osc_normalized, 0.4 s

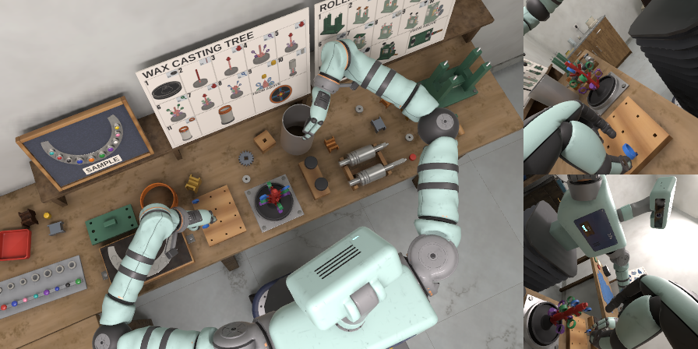R 500 -123 234, -14 48 -87, -75 52 41, 18, tips 13 19 104, 13 61 106, 5 37 62. L 414 215 66, -1 0 -100, -1 100 0, 17, tips 13 -18 105, 13 -60 106, 5 -36 62. Base. Camera 139 158 1337, 26 -11 -96, -40 -92 0

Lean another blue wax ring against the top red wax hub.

[0.000, 0.000, 0.000, 0.000, 0.000, 0.000, 0.56, 0.000, 0.000, 0.000, 0.000, 0.000, 0.000, 0.000, 0.000, 0.000, 0.001, 0.004, -0.053, -0.008, -0.010, 0.000, 0.56, 0.000, 0.000, 0.000, 0.000, 0.000, 0.000, 0.000, 0.000, 0.000, 0.000, 0.000, 0.000]
